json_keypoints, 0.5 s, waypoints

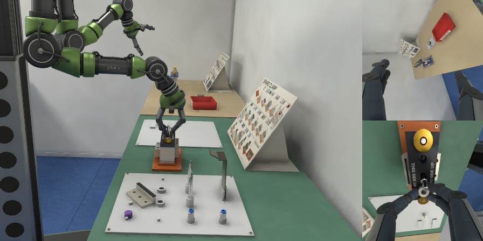R 440 -180 913, -3 22 -97, -98 18 7, 13, tips 0 -15 145, 12 15 146, -12 14 146. L 469 491 1189, 71 50 -50, -41 -28 -87, 126, tips 0 75 145, 12 -74 147, -12 -74 147. Base. Camera 160 -1295 1282, 27 92 -28, 96 -27 4
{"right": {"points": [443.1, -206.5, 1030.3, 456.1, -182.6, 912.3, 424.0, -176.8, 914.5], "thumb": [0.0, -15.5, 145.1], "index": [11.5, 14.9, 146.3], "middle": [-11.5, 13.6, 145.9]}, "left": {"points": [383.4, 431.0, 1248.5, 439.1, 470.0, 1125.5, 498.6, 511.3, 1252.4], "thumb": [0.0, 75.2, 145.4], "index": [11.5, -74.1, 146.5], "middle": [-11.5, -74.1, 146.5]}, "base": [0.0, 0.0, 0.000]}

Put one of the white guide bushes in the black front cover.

{"right": {"points": [449.5, -183.8, 1030.5, 451.0, -177.7, 910.2, 431.1, -173.9, 911.9], "thumb": [0.0, -10.9, 143.6], "index": [11.5, 8.9, 144.2], "middle": [-11.5, 12.4, 145.6]}, "left": {"points": [384.0, 431.2, 1248.4, 439.6, 469.8, 1125.3, 499.1, 511.6, 1252.0]}, "base": [0.5, -0.4, 0.000]}
